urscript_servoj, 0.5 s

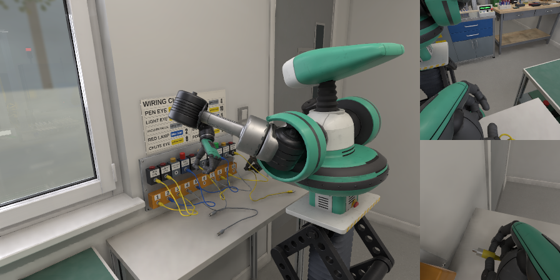R joints 97 39 -124 95 -127 70 -2, 565 -233 89, 53 22 -82, -2 -96 -26, 1, tips 17 37 106, 19 60 107, 6 45 63, -10 43 56, -22 41 51. L joints 122 35 -126 99 -57 111 66, 373 251 279, 7 53 -84, 100 1 9, 13, tips 18 -27 106, 17 -67 107, 7 -43 74, -10 -40 66, -21 -39 59. Torso joints 321. Base. Camera -372 810 666, 74 -61 -27, -65 -76 -5
servoj([1.6910, 0.6773, -2.1694, 1.6660, -2.2220, 1.2202, -0.0300]) # right
rq_move(254) # right
set_thumb([0.017, 0.037, 0.106]) # right
set_index([0.019, 0.060, 0.107]) # right
set_middle([0.006, 0.045, 0.063]) # right
set_ring([-0.010, 0.043, 0.056]) # right
set_little([-0.022, 0.041, 0.051]) # right
servoj([2.1247, 0.6078, -2.1945, 1.7358, -0.9991, 1.9452, 1.1550]) # left
rq_move(221) # left
set_thumb([0.018, -0.027, 0.106]) # left
set_index([0.017, -0.067, 0.107]) # left
set_middle([0.007, -0.043, 0.074]) # left
set_ring([-0.010, -0.040, 0.066]) # left
set_little([-0.021, -0.039, 0.059]) # left
set_torso([0.321])
set_base([0.000, 0.000, 0.0000])

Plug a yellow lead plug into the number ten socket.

servoj([1.6490, 0.5727, -2.1049, 1.6676, -2.2159, 1.2769, -0.0010]) # right
rq_move(255) # right
set_thumb([0.018, 0.044, 0.102]) # right
set_index([0.020, 0.052, 0.103]) # right
set_little([-0.021, 0.041, 0.052]) # right
servoj([2.1241, 0.6058, -2.1942, 1.7360, -0.9979, 1.9446, 1.1568]) # left
set_thumb([0.017, -0.027, 0.106]) # left
set_index([0.017, -0.066, 0.108]) # left
set_middle([0.007, -0.044, 0.073]) # left
set_little([-0.022, -0.040, 0.059]) # left
set_base([0.000, 0.000, 0.0002])
